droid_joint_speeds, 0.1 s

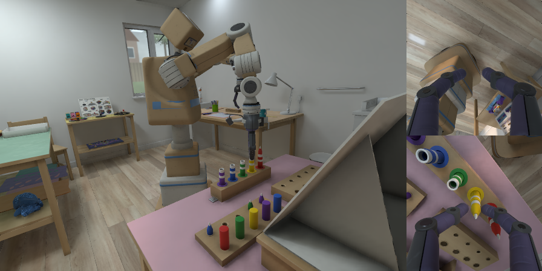R joints 119 -10 122 123 53 8 81, 300 -425 109, 0 0 -100, 16 99 0, 18, tips 0 -16 146, 0 18 146. L joints 126 33 -122 104 -72 25 -47, 398 274 197, 0 0 -100, 91 -42 0, 23, tips 0 20 146, 0 -20 147. Torso joints 457. Base. Camera 139 -1101 364, -1 97 -25, 100 -1 -6

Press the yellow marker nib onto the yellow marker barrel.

[0.00, 0.00, 0.00, 0.00, 0.00, 0.00, 0.00, 0.78, 0.000, 0.000, 0.000, 0.000, 0.000, 0.000, 0.00, 0.00, 0.00, 0.00, 0.00, 0.00, 0.00, 0.82, 0.000, 0.000, 0.000, 0.000, 0.000, 0.000, 0.000, 0.000, 0.000, 0.00]
